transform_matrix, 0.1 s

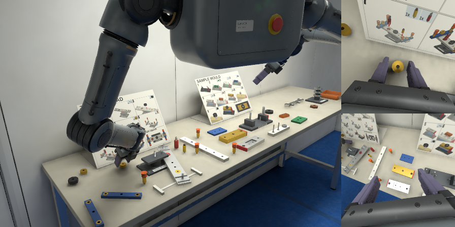R 381 -482 331, 48 44 -76, 64 -77 -4, 94. L 461 206 31, 55 14 -82, 25 -97 0, 46. Base. Camera -585 478 618, 85 -42 -33, -45 -89 -3
right matrix: 0.606 0.637 0.477 0.381 0.466 -0.770 0.436 -0.482 0.645 -0.042 -0.763 0.331; gripper: 0.094
left matrix: 0.793 0.254 0.554 0.461 0.210 -0.967 0.143 0.206 0.573 0.003 -0.820 0.031; gripper: 0.046
base: 0.000 0.000 0.000

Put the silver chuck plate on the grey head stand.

left matrix: 0.792 0.253 0.555 0.462 0.210 -0.967 0.141 0.206 0.573 0.005 -0.820 0.023
